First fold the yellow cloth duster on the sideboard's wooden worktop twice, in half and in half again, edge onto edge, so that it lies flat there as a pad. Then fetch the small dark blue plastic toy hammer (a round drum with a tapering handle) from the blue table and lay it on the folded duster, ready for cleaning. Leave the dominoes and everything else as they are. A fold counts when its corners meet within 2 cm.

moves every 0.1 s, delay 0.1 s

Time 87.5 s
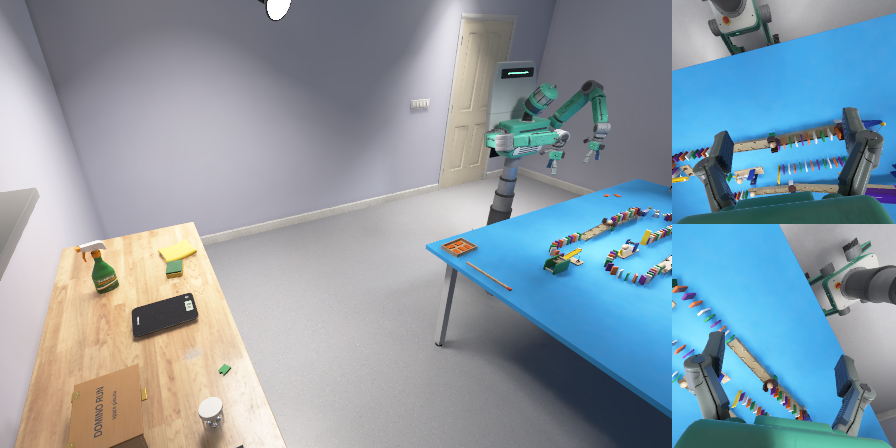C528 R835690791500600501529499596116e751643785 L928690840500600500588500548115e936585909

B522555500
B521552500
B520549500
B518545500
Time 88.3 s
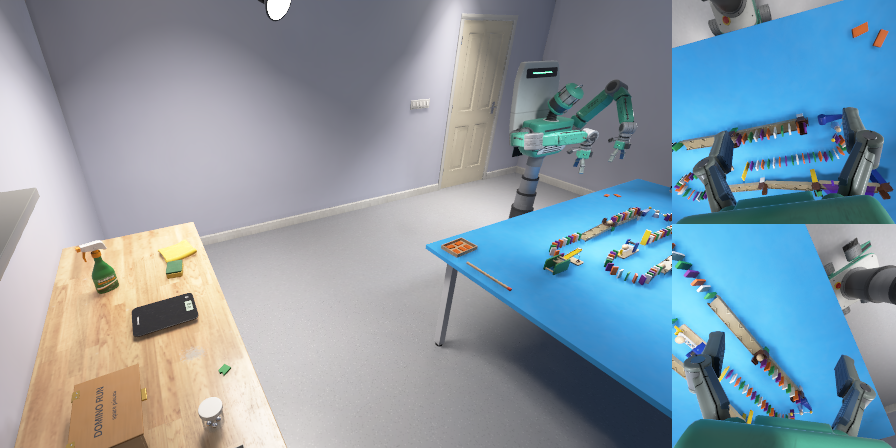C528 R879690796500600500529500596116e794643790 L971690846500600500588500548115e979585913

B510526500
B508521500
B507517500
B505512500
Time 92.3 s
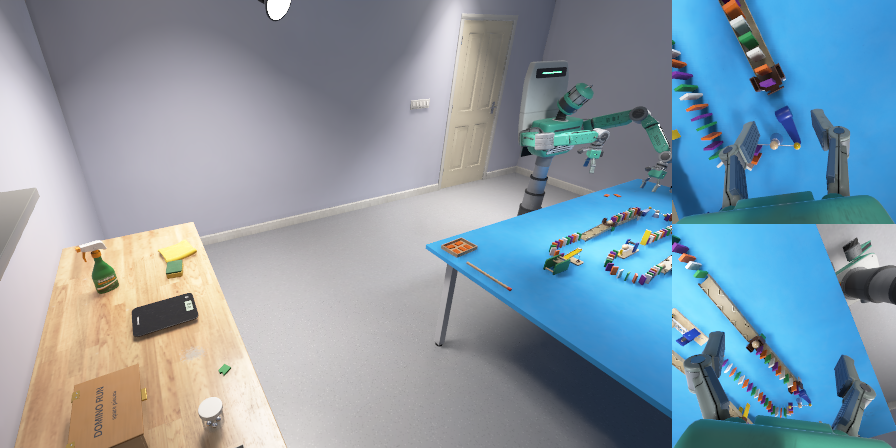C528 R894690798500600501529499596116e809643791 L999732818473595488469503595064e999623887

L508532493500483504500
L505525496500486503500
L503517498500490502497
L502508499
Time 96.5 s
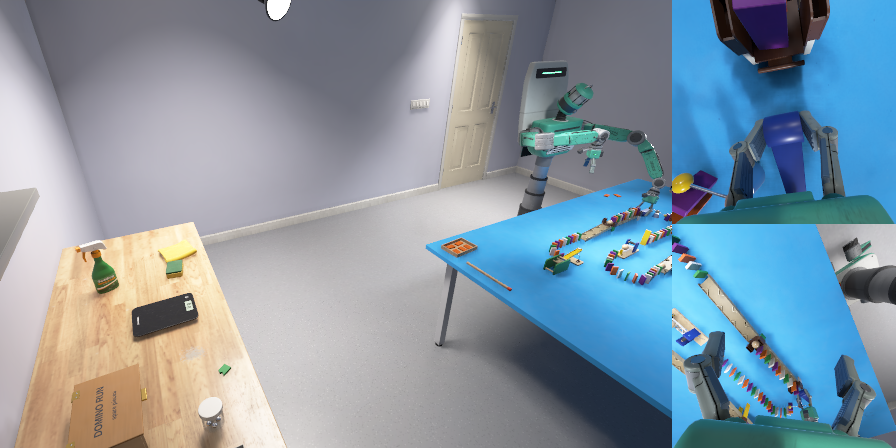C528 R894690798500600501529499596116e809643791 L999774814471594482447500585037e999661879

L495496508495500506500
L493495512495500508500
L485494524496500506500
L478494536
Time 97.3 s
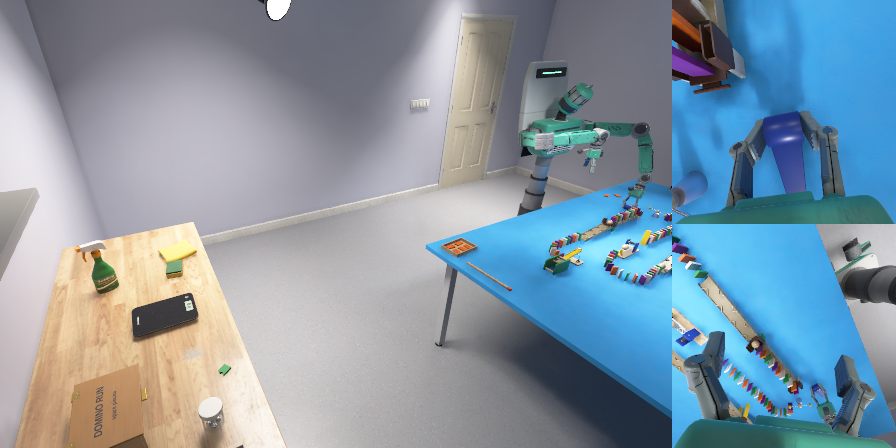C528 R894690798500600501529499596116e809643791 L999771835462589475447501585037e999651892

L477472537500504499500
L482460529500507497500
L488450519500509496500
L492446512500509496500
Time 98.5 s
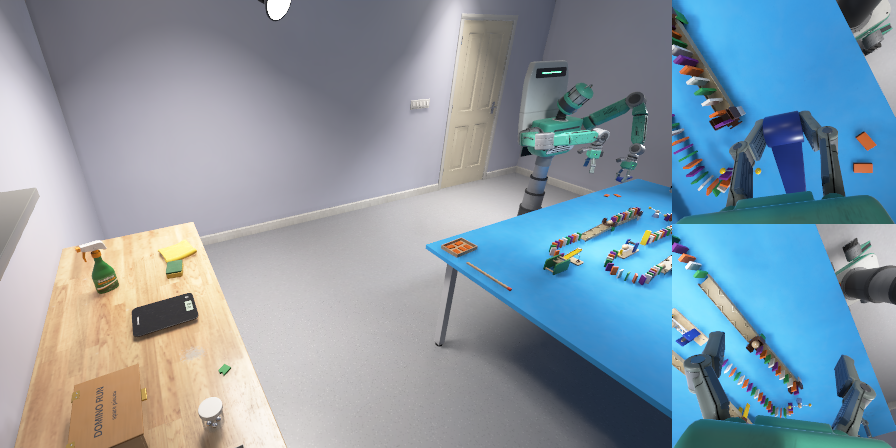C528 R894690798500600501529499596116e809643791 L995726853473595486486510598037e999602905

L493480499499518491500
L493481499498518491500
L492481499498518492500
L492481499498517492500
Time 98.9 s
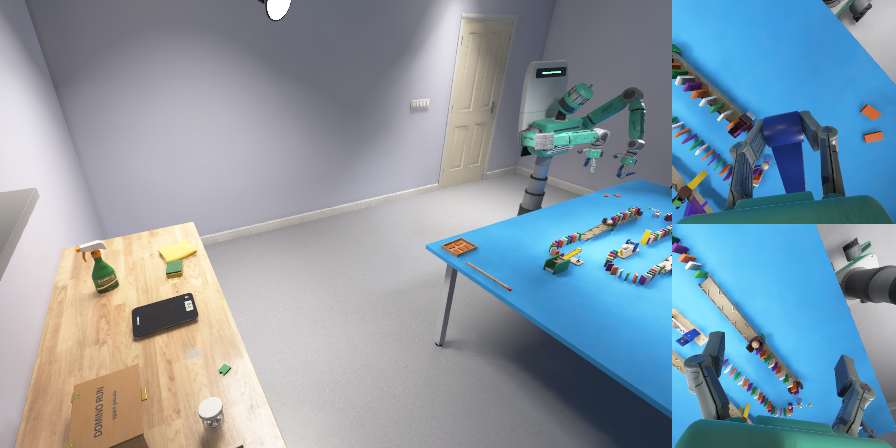C528 R894690798500600501529499596116e809643791 L992719852482598490513512598037e999595904

L492481498499517491500
L492481498499518491500
L492481498499518491500
L492481498498518491500
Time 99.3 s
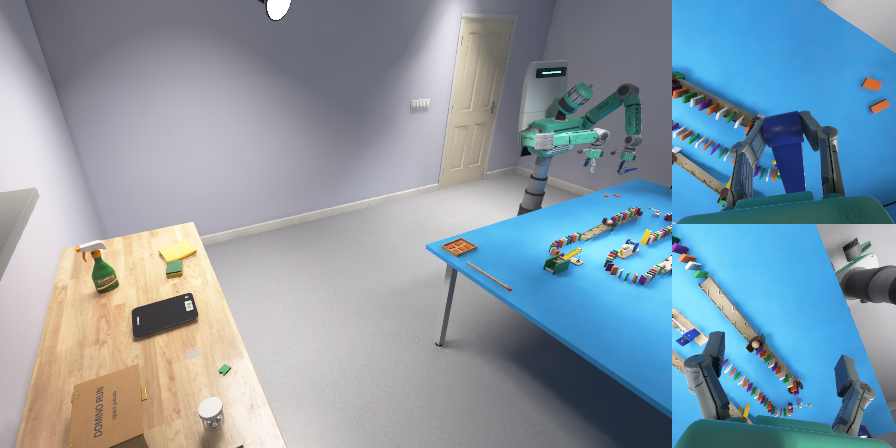C528 R894690798500600501529499596116e809643791 L989711851492599492539511592037e991588904

L492481499498518491500
L492481499498517492500
L492482498499517492500e484492506
L493483498499516492500e486493506
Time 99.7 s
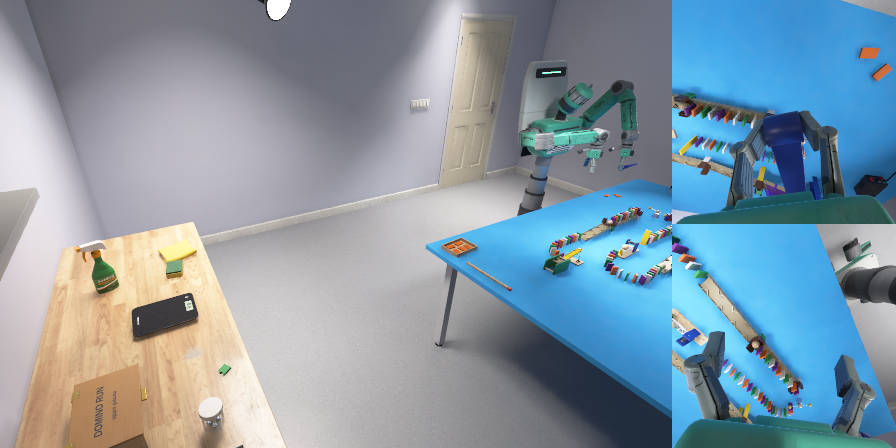C528 R894690798500600501529499596116e809643791 L985704849502599490561507579037e982583907

L494485499499514493500
L495487500499511494500
L496490500499509496500
L498492500499507497500
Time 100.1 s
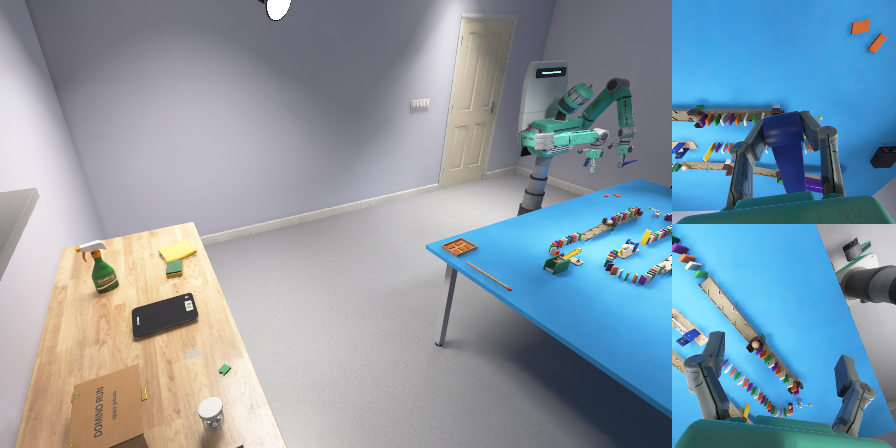C528 R894690798500600501529499596116e809643791 L983699849510599488575501566037e975580910

hold
hold
L500499501500500500500
hold
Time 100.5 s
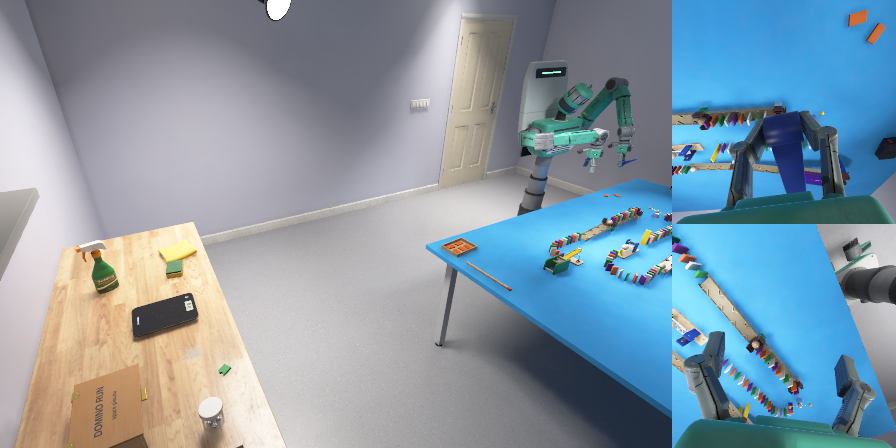C528 R894690798500600501529499596116e809643791 L982698848511598487578500562037e974579911

hold
B499498500
B498494500
L500498502 B496489500
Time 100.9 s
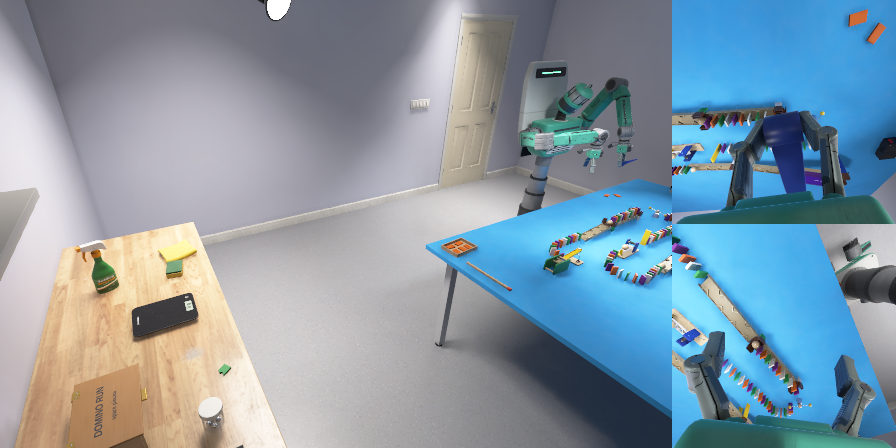C528 R893690798500600501529499596116e809643791 L982698848511598487578500562037e974579911

B494484500
B492479500
B490475500
B488471500
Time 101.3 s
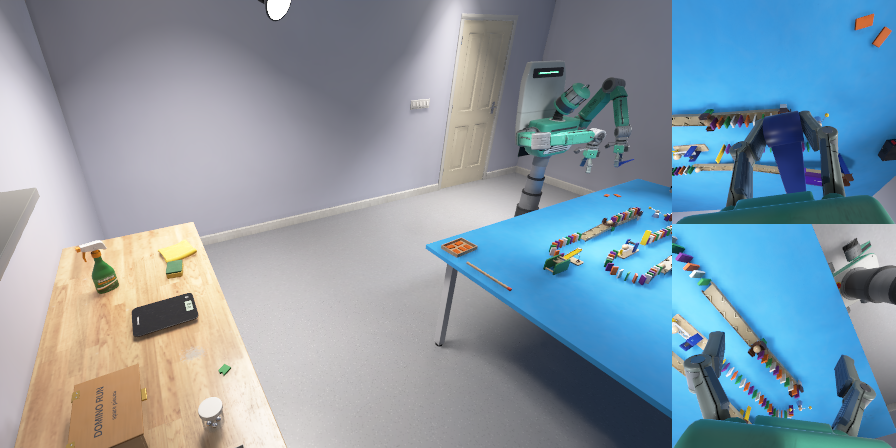C528 R887690797500600500529500596116e803643791 L975698848511598486578500562037e967579910

B487467500
B486463501
B484459501
B482455500
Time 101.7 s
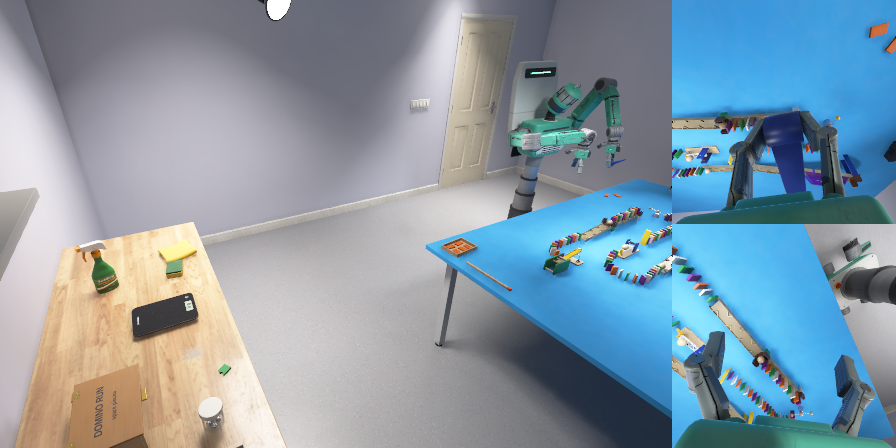C528 R872690795500600500529500596116e789643789 L960698846511598487578500562037e953579908

B480451500
B479448500
B478444500
B477441500
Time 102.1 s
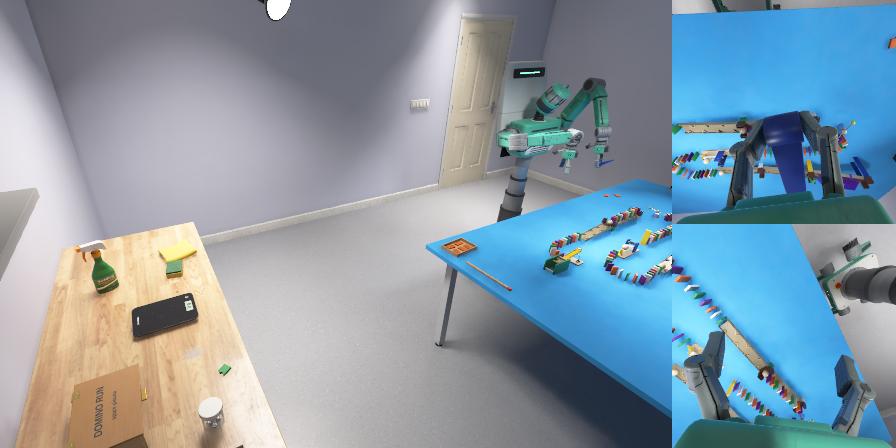C528 R850690793500600500529500596116e768643787 L939698844511598487578500562037e932579906

B476438500
B475436500
B474434501
B473432501
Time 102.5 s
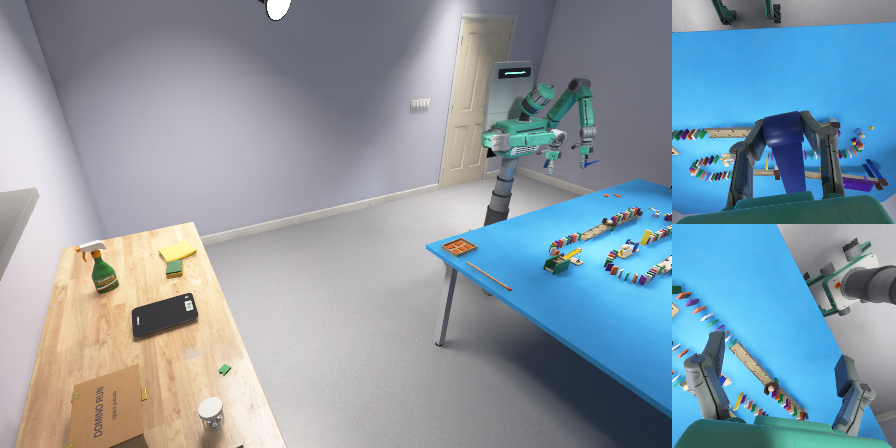C528 R823690790500600501529499596116e741643783 L911698840511598487578500562037e906579903

B472430500
B471428500
B471427500
B471426500
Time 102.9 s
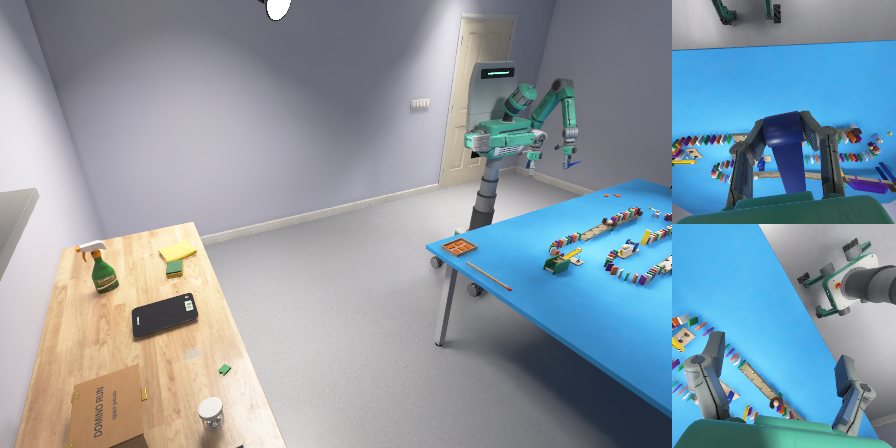C528 R792690786500600500529500596116e712643780 L881698837511598487578500563037e876579900

B471425500
B471425501
B471425501
B470426500
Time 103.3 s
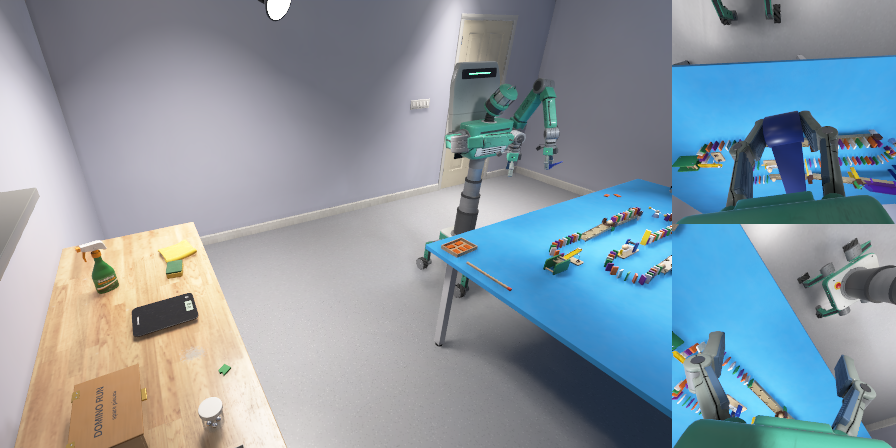C528 R760690782500600501529499596116e679643776 L848698833511598487578500563037e843579896

B470426500
B471427500
B472428501
B472429500
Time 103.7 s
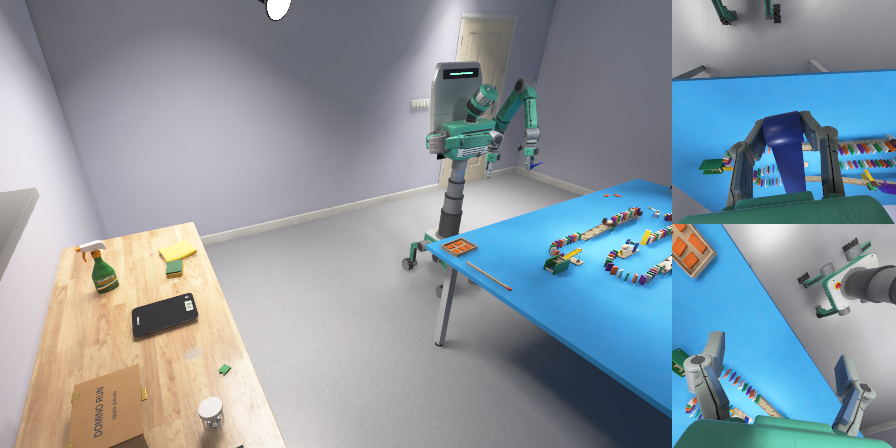C528 R727690778500600501529499596116e647643772 L816698829511598487578500563037e811579892

B473430500
B474432500
B474435501
B475438500
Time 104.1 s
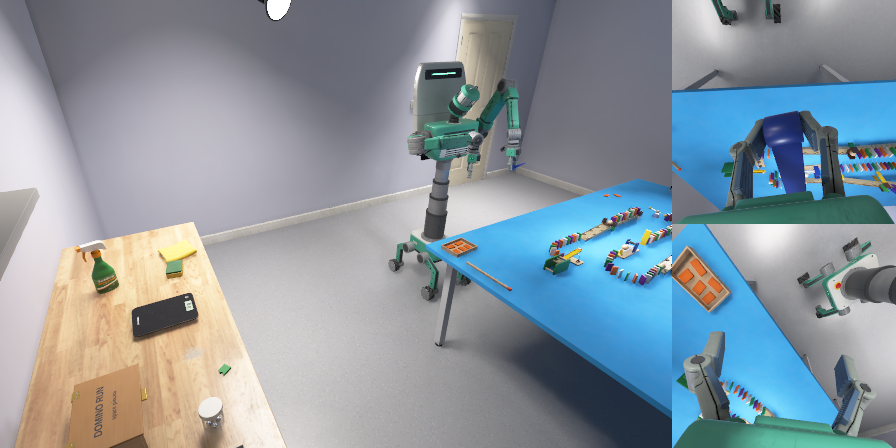C528 R697690774500600501529499596116e617643768 L786698825511598487578500563037e780579888

B476440500
B478443500
B479446501
B480450500
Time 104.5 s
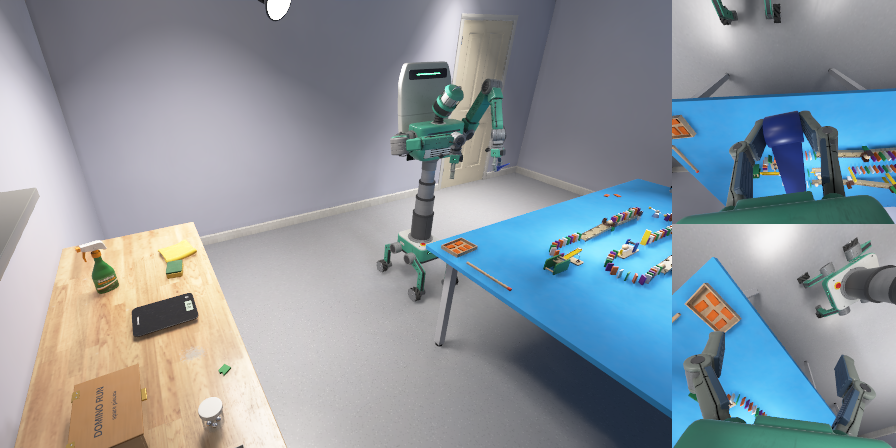C528 R671690771500600501529499596116e591643765 L760697822511598487578500563037e754579885

B481453500
B483457500
B485461500
B486465500
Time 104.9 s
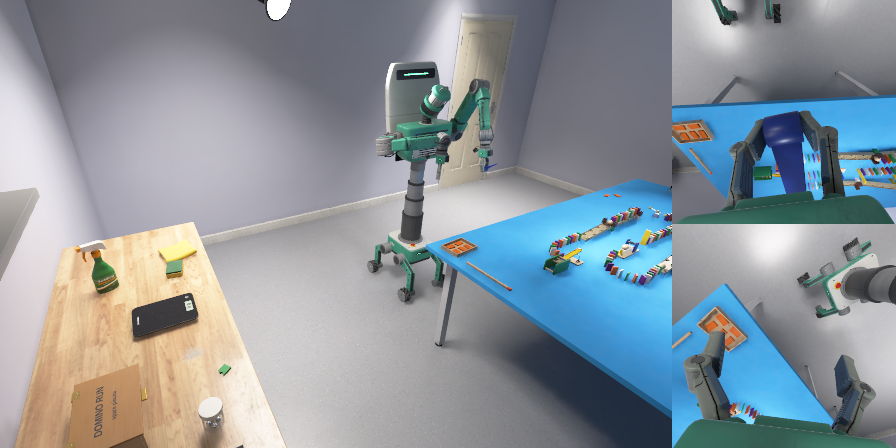C528 R651690769500600501529499596116e570643762 L740697820511598487578500563037e734579883

B488469500
B489473500
B491478500
B493482501
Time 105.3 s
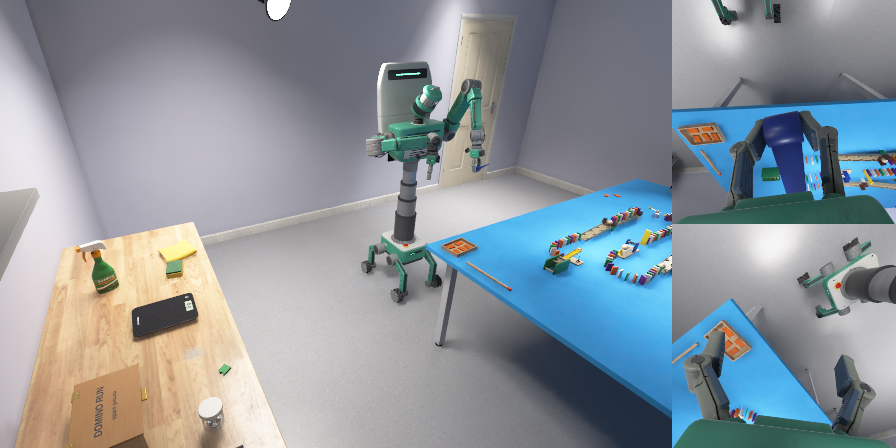C528 R638690767500600501529499596116e556643761 L727698819511598487578500563037e720579881

B495487500
B497492500
hold
B501498499
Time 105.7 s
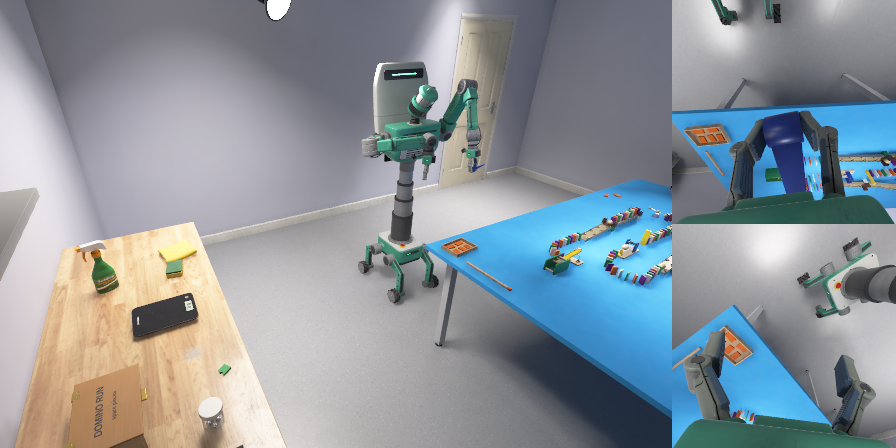C528 R633690767500600501529499596116e550643760 L722697818511598487578499563037e714579881

B504497495
B509494492
B513491488
B516488484
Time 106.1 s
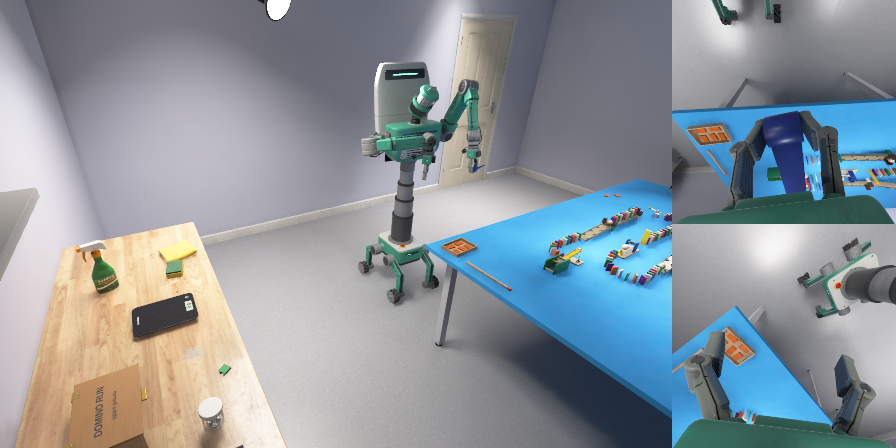C528 R632690765500600500530500595116e548643759 L721698815511598486579500562037e713579878

B520486480
B524484477
B527481473
B530478470
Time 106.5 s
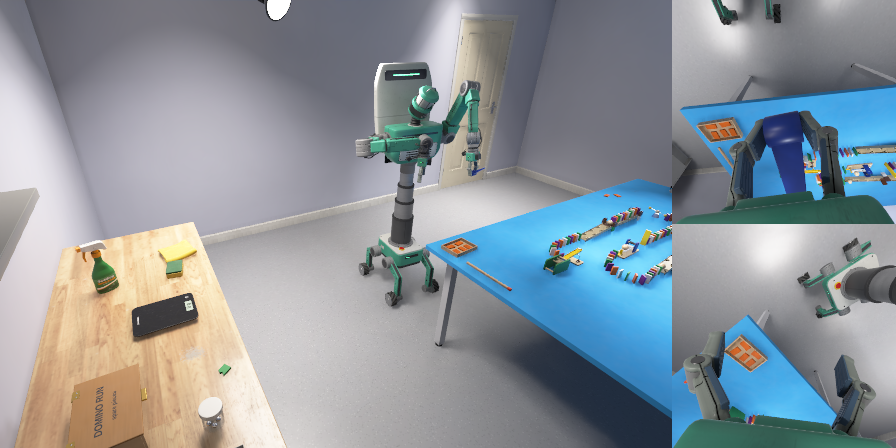C528 R623690754500600500536500593116e540643754 L715698799510598486582500557037e711579864

B534476466
B537474463
B540471460
B543469457
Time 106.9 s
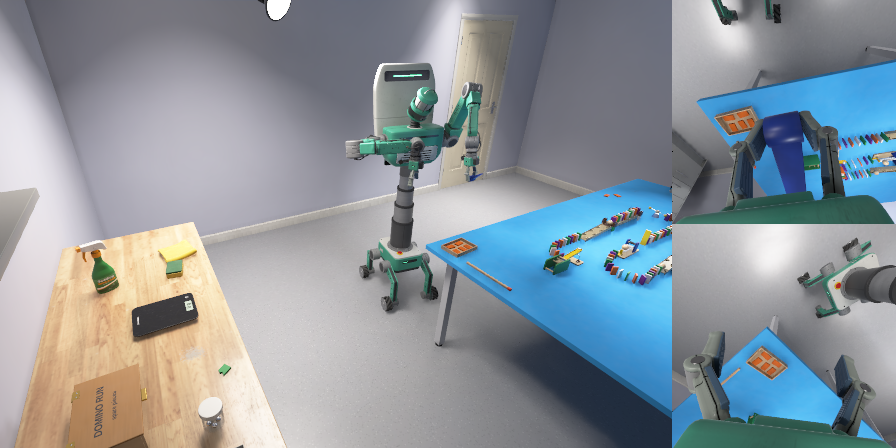C528 R608690738500600500545500589116e525643747 L704698773509598485587500549037e706579840

B545467454
B548464452
B550462449
B553461447
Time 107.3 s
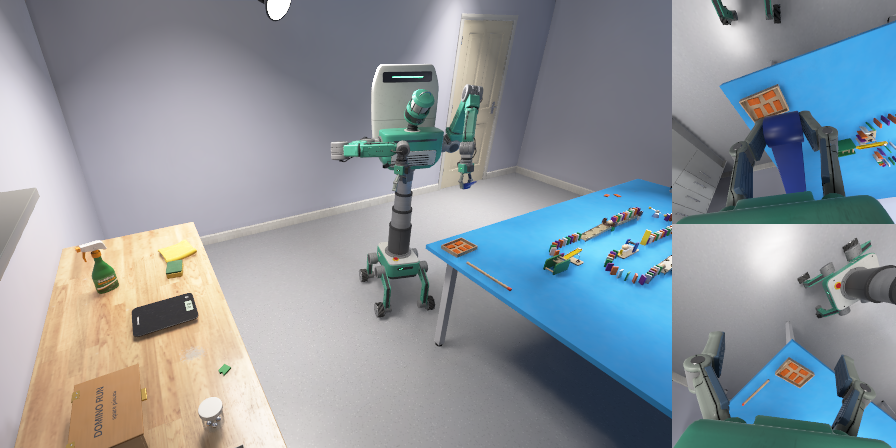C528 R585690719500600500556500583116e505643739 L685698741506598484593500537037e696579808

B554459444
B557457442
B558456441
B560455440
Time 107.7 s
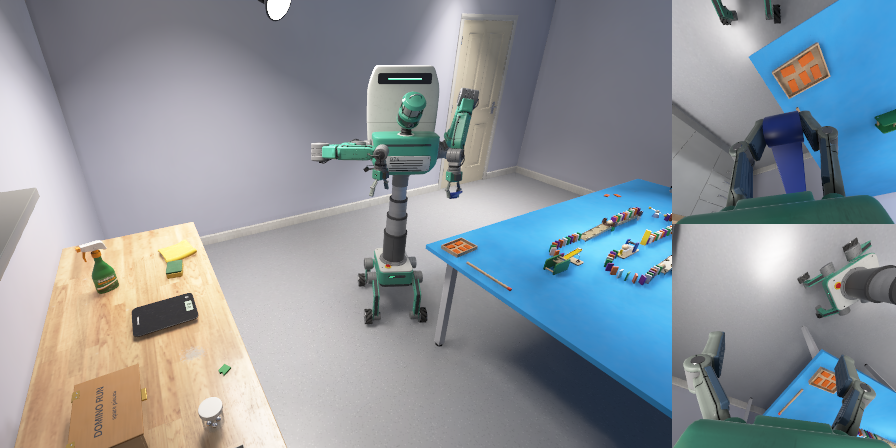C528 R554690700500600500569500573116e478643733 L656698706504598483598500521037e678579771

B560454438
B562453436
B563452435
B564451435
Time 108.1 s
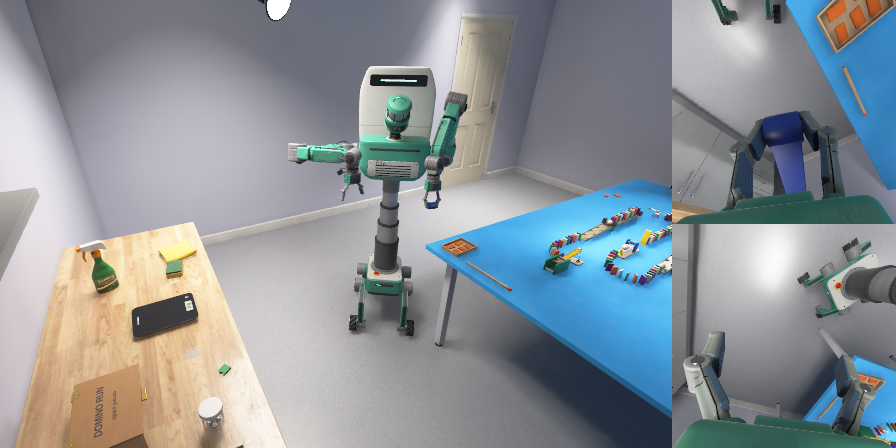C528 R516690686500600500580500559116e448643731 L618698674501598483600500504037e651579734

B563451435
B564451434
B564451434
B564451435
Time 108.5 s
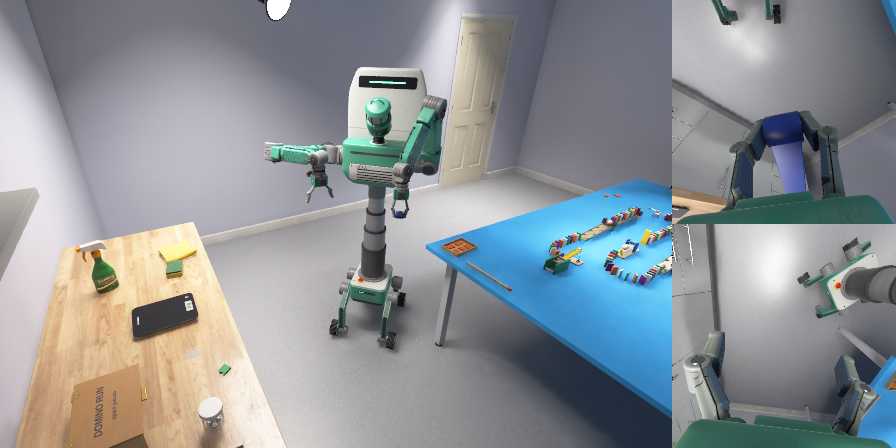C528 R475690678500600500590500544116e416643735 L572698647498599483599500485037e616579700

B564452435
B563452436
B562453436
B561453437
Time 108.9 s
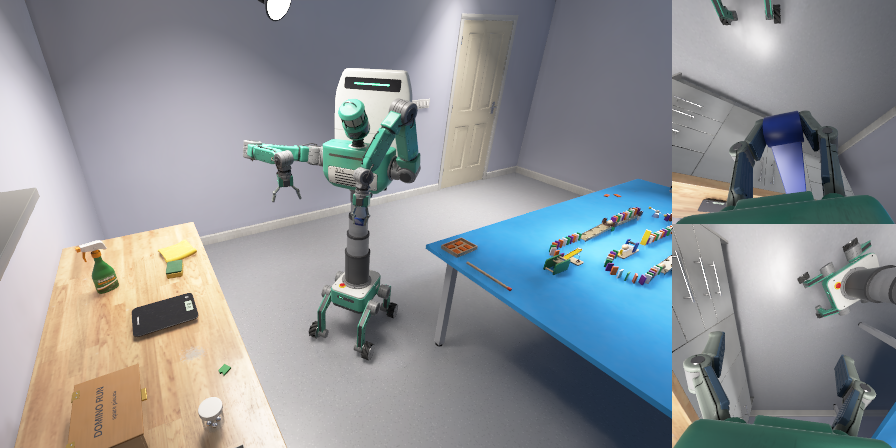C528 R433690677500600500596499526116e386643744 L523698629495599484594500467037e576579673

B560455439
B559455440
B557457442
B555458444
